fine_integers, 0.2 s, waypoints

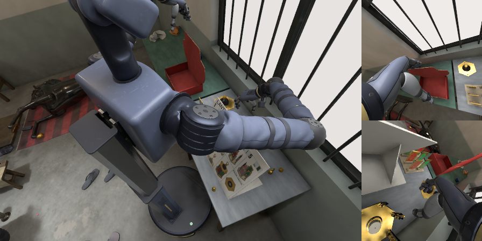R 525 -159 974, 8 -3 -100, -16 99 -4, 60, tips 15 10 125, 24 84 125, 7 85 125, -10 40 65, -21 39 60. L 511 242 1351, 0 0 -100, -100 0 0, 96, tips 15 12 123, 21 -106 124, 4 -106 125, -13 -107 122, -28 -104 102. Base. Camera -107 -386 1733, 37 48 -79, 66 -74 -14
52478,-15916,97429,-2531,30572,-557,5991,1539,958,12475,2394,8440,12531,668,8457,12503,-974,3977,6547,-2127,3918,5963,51134,24234,135094,-22218,22206,16,9600,1508,1200,12308,2109,-10567,12423,400,-10621,12530,-1253,-10690,12154,-2814,-10438,10222,0,0,0

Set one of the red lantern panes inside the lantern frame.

53899,-10580,97411,-4800,30422,-161,6011,1544,947,12475,2391,8461,12531,665,8473,12504,-976,3943,6490,-2076,3911,5920,51102,24228,135101,-22218,22216,10,9600,1508,1199,12309,2109,-10567,12423,400,-10621,12530,-1253,-10690,12154,-2814,-10438,10222,1,0,-5
